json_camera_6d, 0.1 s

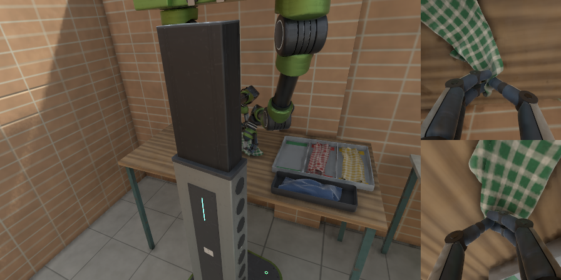R 237 65 1410, 9 87 48, 82 -34 46, 0, tips 0 -3 141, 12 2 143, -12 4 144. L 213 -103 1577, 10 86 50, -79 -23 57, 0, tips 0 4 141, 12 -7 145, -12 -6 145. Base. Camera 771, -8 -88 -47
{"right": {"position": [0.237, 0.065, 1.410], "rotation": [-0.560, -0.353, 0.749, 0.823, -0.340, 0.455], "gripper": 0.000, "thumb": [0.000, -0.003, 0.141], "index": [0.012, 0.002, 0.143], "middle": [-0.012, 0.004, 0.144]}, "left": {"position": [0.213, -0.103, 1.577], "rotation": [-0.606, 0.448, -0.658, -0.790, -0.235, 0.567], "gripper": 0.000, "thumb": [0.000, 0.004, 0.141], "index": [0.012, -0.007, 0.145], "middle": [-0.012, -0.006, 0.145]}, "base": [0.000, 0.000, 0.000]}

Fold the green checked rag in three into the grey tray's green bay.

{"right": {"position": [0.239, 0.075, 1.396], "rotation": [-0.560, -0.351, 0.750, 0.823, -0.339, 0.456], "gripper": 0.000, "thumb": [0.000, 0.012, 0.133], "index": [0.012, -0.009, 0.138], "middle": [-0.012, -0.008, 0.138]}, "left": {"position": [0.214, -0.095, 1.567], "rotation": [-0.605, 0.447, -0.658, -0.790, -0.234, 0.567], "gripper": 0.000, "thumb": [0.000, -0.011, 0.133], "index": [0.012, 0.008, 0.138], "middle": [-0.012, 0.008, 0.137]}, "base": [0.000, 0.000, 0.000]}
